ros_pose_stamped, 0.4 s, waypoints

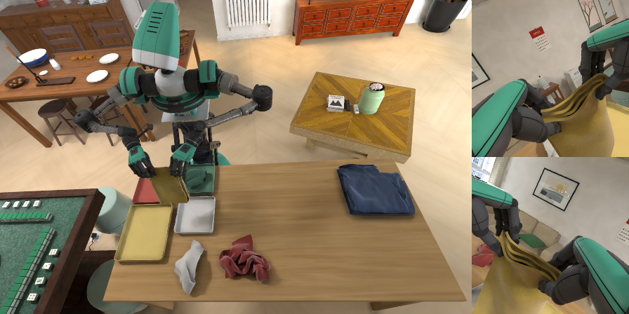R 530 -36 317, 43 39 -82, 80 26 54, 6, tips 17 31 125, 21 53 126, 3 51 126, -13 46 121, -28 49 109. L 529 61 317, 43 -39 -81, -79 27 -54, 7, tips 16 -33 126, 21 -56 127, 3 -54 127, -13 -48 122, -28 -49 109. Base. Camera 1080 403 1108, -61 -8 -79, 0 100 -9
right_pose: {position: {x: 0.5297, y: -0.0364, z: 0.3174}, orientation: {x: 0.534, y: 0.790, z: 0.293, w: 0.072}}
right_gripper: {position: 0.0061}
right_thumb: {thumb_x: 0.0173, thumb_y: 0.0308, thumb_z: 0.1247}
right_index: {index_x: 0.0215, index_y: 0.0527, index_z: 0.1262}
right_middle: {middle_x: 0.0031, middle_y: 0.0511, middle_z: 0.1261}
right_ring: {ring_x: -0.0126, ring_y: 0.0461, ring_z: 0.1211}
right_little: {little_x: -0.0276, little_y: 0.0492, little_z: 0.1092}
left_pose: {position: {x: 0.5293, y: 0.0611, z: 0.3167}, orientation: {x: -0.528, y: 0.793, z: -0.296, w: 0.071}}
left_gripper: {position: 0.0069}
left_thumb: {thumb_x: 0.0156, thumb_y: -0.0332, thumb_z: 0.1261}
left_index: {index_x: 0.0215, index_y: -0.0560, index_z: 0.1271}
left_middle: {middle_x: 0.0033, middle_y: -0.0542, middle_z: 0.1273}
left_ring: {ring_x: -0.0126, ring_y: -0.0475, ring_z: 0.1222}
left_little: {little_x: -0.0280, little_y: -0.0493, little_z: 0.1091}
base: {forward: 0.0000, left: 0.0000, turn_left: 0.000}

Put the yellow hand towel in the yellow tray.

right_pose: {position: {x: 0.5312, y: -0.0394, z: 0.3175}, orientation: {x: 0.532, y: 0.790, z: 0.296, w: 0.074}}
right_gripper: {position: 0.0000}
right_thumb: {thumb_x: 0.0173, thumb_y: 0.0559, thumb_z: 0.1151}
right_index: {index_x: 0.0193, index_y: 0.0361, index_z: 0.1193}
right_middle: {middle_x: 0.0042, middle_y: 0.0441, middle_z: 0.1224}
right_ring: {ring_x: -0.0122, ring_y: 0.0448, ring_z: 0.1205}
right_little: {little_x: -0.0275, little_y: 0.0495, little_z: 0.1092}
left_pose: {position: {x: 0.5289, y: 0.0600, z: 0.3165}, orientation: {x: -0.528, y: 0.793, z: -0.295, w: 0.072}}
left_gripper: {position: 0.0003}
left_thumb: {thumb_x: 0.0168, thumb_y: -0.0533, thumb_z: 0.1201}
left_index: {index_x: 0.0202, index_y: -0.0442, index_z: 0.1230}
left_middle: {middle_x: 0.0040, middle_y: -0.0454, middle_z: 0.1234}
left_ring: {ring_x: -0.0124, ring_y: -0.0467, ring_z: 0.1218}
left_little: {little_x: -0.0279, little_y: -0.0500, little_z: 0.1091}
base: {forward: 0.0017, left: -0.0087, turn_left: 0.000}
